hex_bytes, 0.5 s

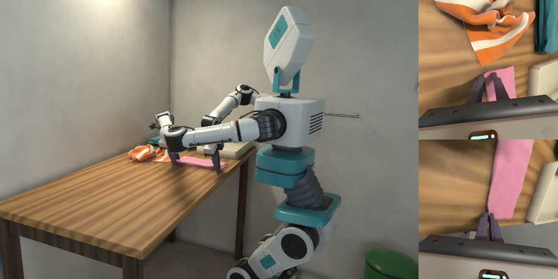R 56 467 1433, 17 88 44, 31 -47 83, 6. L -151 468 1519, 18 88 43, 31 -47 82, 26. Base. Camera 1290, 1 23 97, 100 -4 0

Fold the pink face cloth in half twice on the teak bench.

8017E17B188F80280FCB87FB7E87B181D801801CB0800800800
